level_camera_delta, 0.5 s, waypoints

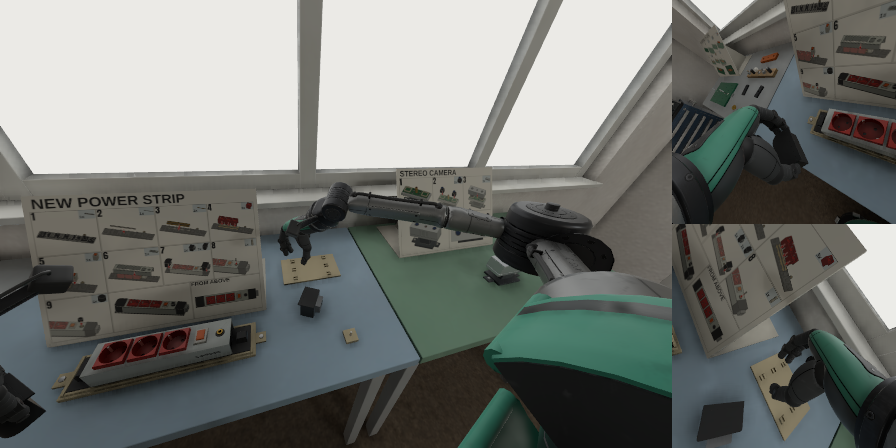R -71 403 445, 0 100 0, -79 0 62, 42, tips 15 18 124, 23 75 126, 6 75 125, -10 40 66, -22 39 59. L -381 365 110, 1 100 -1, 92 -1 -38, 52, tips 16 -12 124, 24 -80 126, 7 -80 125, -10 -43 56, -22 -42 51. Base. Camera 508, 5 55 83, 100 -9 0

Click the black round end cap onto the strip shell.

R500500500500500500499t500500500i500501500m500500500r500500500l500500499 L488497527500528500485t501476496i499512498m500512497r500500500l500500500 B500500500
